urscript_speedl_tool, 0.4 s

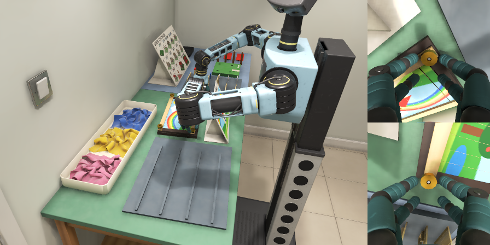R 106 747 1398, -1 100 8, -100 0 -9, 29, tips 19 -23 131, 19 23 131, -19 23 131, -19 -23 131. L 48 747 1082, -6 100 6, -69 0 -73, 30, tips 18 23 131, 19 -23 131, -19 -23 131, -19 23 131. Base. Camera 798, 1 56 83, 100 -2 0

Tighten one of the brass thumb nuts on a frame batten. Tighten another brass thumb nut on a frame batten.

speedl(in_tool([0.000, 0.000, 0.000, 0.00, 0.00, 0.00]), a=5) # right
rq_move(243) # right
set_thumb([0.000, 0.016, -0.007]) # right
set_index([0.000, -0.027, -0.010]) # right
set_middle([0.000, -0.025, -0.010]) # right
set_ring([0.000, 0.028, -0.010]) # right
speedl(in_tool([-0.001, 0.001, 0.001, 0.00, 0.00, 0.00]), a=5) # left
rq_move(227) # left
set_thumb([0.000, -0.016, -0.005]) # left
set_index([0.000, 0.028, -0.012]) # left
set_middle([0.000, 0.025, -0.010]) # left
set_ring([0.000, -0.028, -0.010]) # left
set_base([0.000, 0.000, 0.000])
